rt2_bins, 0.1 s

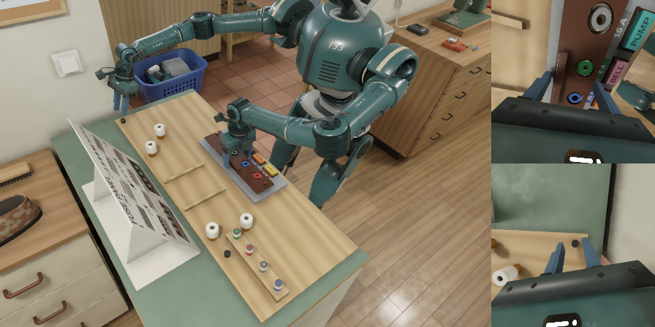R 648 -430 70, 35 9 -93, 26 -97 0, 33. L 420 -1 46, 0 0 -100, -100 -1 0, 79. Base. Camera 910 639 873, -44 -53 -73, -80 59 5

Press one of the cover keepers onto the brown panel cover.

0 128 128 128 128 128 128 179 128 128 135 128 128 128 58 128 128 128
